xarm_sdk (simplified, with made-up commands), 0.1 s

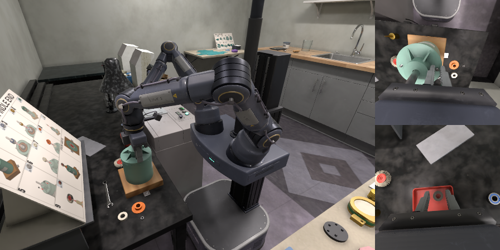R 475 -336 813, 54 0 -84, 0 -100 0, 40. L 500 45 913, 0 0 -100, 0 100 0, 13. Base. Camera 609 622 1366, -41 -77 -49, -88 48 0
right.set_servo_cartesian([474.5, -336.5, 813.2, -179.9, -32.9, 0.2])
right.set_gripper_position(307)
left.set_servo_cartesian([500.2, 44.6, 913.0, -179.8, 0.0, 179.9])
left.set_gripper_position(102)
base.move(0.0, 0.0, 0.0)

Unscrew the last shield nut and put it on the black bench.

right.set_servo_cartesian([474.5, -336.8, 813.1, -180.0, -32.8, 0.2])
left.set_servo_cartesian([500.1, 44.6, 913.3, -180.0, -0.1, 179.6])
left.set_gripper_position(1)
base.move(0.1, 0.0, 0.0)
